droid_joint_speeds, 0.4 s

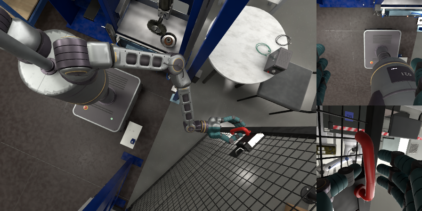R joints 57 100 -70 73 28 -69 -42, 109 -1138 332, 31 -95 -11, 94 32 -12, 36, tips 0 -34 232, 37 31 235, 0 31 235, -37 32 234. L joints -76 -8 -60 143 -34 51 130, 354 188 706, 0 0 -100, 0 -100 0, 202, tips 0 120 232, 37 -117 235, 0 -117 235, -37 -117 235. Torso joints 281. Camera -96 -615 1538, 12 4 -99, 39 -92 1

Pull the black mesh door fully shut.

[0.01, 0.00, 0.00, -0.02, 0.00, 0.01, -0.01, 0.83, 0.000, 0.000, 0.000, 0.000, -0.003, 0.000, 0.000, -0.005, 0.000, 0.000, 0.000, 0.000, 0.00, 0.00, 0.00, 0.00, 0.00, 0.00, 0.00, 0.00, 0.000, 0.000, 0.000, 0.000, 0.000, 0.000, 0.000, 0.000, 0.000, 0.000, 0.000, 0.000, 0.000]
